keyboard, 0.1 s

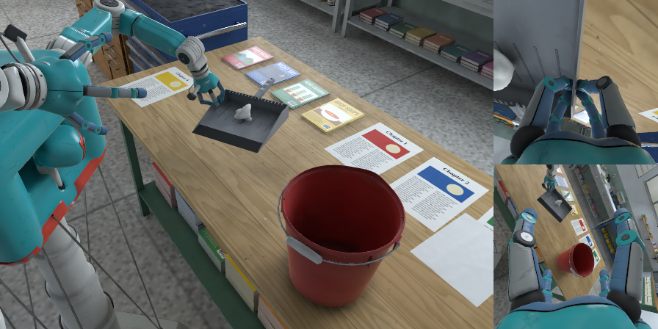R -226 342 581, 44 44 78, 89 -8 -45, 126, tips 0 -73 123, 72 0 123, 0 72 123, -72 0 123. L -103 790 1225, 33 94 9, -89 34 -31, 3, tips 0 8 119, 7 0 119, 0 -9 119, -8 0 119. Camera 964, 0 66 75, 100 0 0

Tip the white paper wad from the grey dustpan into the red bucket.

L> x3
